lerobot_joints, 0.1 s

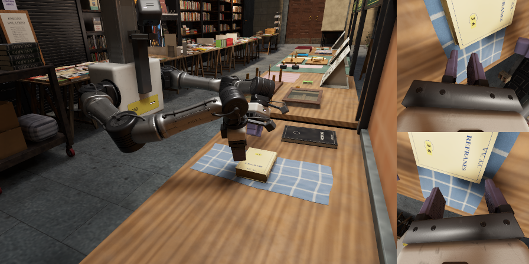R joints 84 27 -66 64 89 -96 13, 666 -176 96, 2 29 -96, 41 -87 -26, 74. L joints 84 12 -69 63 93 -80 31, 655 -16 87, 5 -49 -87, -32 -83 45, 20. Torso joints 156. Camera 949 -854 472, -50 77 -40, 85 53 -3
{"right_j1.pos": 84.5, "right_j2.pos": 26.8, "right_j3.pos": -66.0, "right_j4.pos": 64.2, "right_j5.pos": 89.2, "right_j6.pos": -96.3, "right_j7.pos": 12.9, "right_grip.pos": 78, "left_j1.pos": 83.9, "left_j2.pos": 12.0, "left_j3.pos": -69.4, "left_j4.pos": 62.8, "left_j5.pos": 92.6, "left_j6.pos": -80.2, "left_j7.pos": 30.7, "left_grip.pos": 22, "t1.pos": 156.4}

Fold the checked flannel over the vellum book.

{"right_j1.pos": 84.8, "right_j2.pos": 28.7, "right_j3.pos": -67.2, "right_j4.pos": 68.3, "right_j5.pos": 90.5, "right_j6.pos": -97.2, "right_j7.pos": 8.8, "right_grip.pos": 73, "left_j1.pos": 84.5, "left_j2.pos": 12.1, "left_j3.pos": -70.1, "left_j4.pos": 65.0, "left_j5.pos": 92.9, "left_j6.pos": -83.0, "left_j7.pos": 26.7, "left_grip.pos": 27, "t1.pos": 154.6}
